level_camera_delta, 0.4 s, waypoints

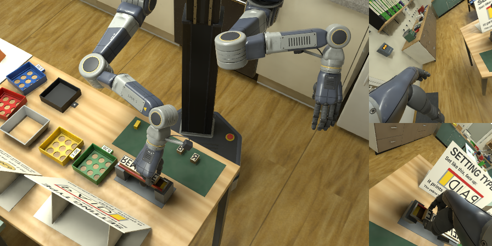R -84 1310 736, 8 99 9, -54 12 -83, 15, tips 16 26 124, 15 65 125, 7 45 63, -10 43 56, -22 42 50. L 414 1108 858, 0 100 0, 13 0 99, 96, tips 15 12 123, 21 -106 124, 4 -106 125, -13 -107 122, -28 -104 102. Base. Camera 1408, 1 81 59, 100 -1 0

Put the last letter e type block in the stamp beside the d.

R497505503492500505486t501513496i502487496m500500500r500499500l501500500 L500500500500500500500t500500500 B500500500
